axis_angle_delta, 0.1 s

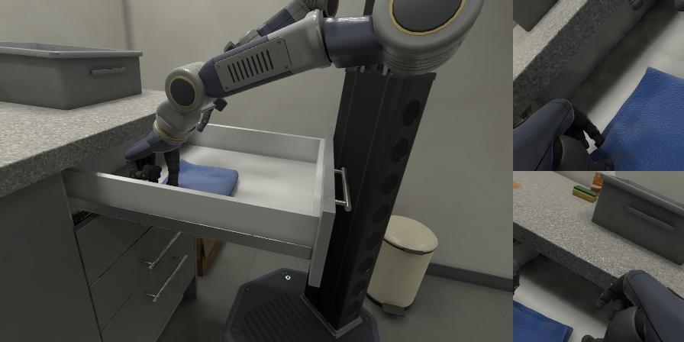R 278 -233 880, 27 16 -95, 77 -63 11, 23, tips 15 21 125, 15 73 125, 6 43 74, -10 40 66, -22 39 60. L 387 -98 791, -2 4 -100, -51 86 5, 12, tips 15 -27 125, 15 -63 126, 7 -44 74, -10 -40 66, -21 -39 60. Camera 495 420 1067, -49 -77 -41, -85 52 7

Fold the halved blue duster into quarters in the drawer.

right position: 0.0 0.0 0.0; gripper: 2.3; thumb: 0.0 0.0 0.0; index: 0.0 0.0 0.0; middle: 0.0 0.0 0.0; ring: 0.0 0.0 0.0; little: 0.1 0.0 0.0
left position: 0.0 0.0 0.0; gripper: 0.5; thumb: 0.0 -0.5 0.0; index: 0.1 0.7 0.0; middle: 0.0 0.0 0.0; ring: 0.0 0.0 0.0; little: 0.0 0.0 0.0
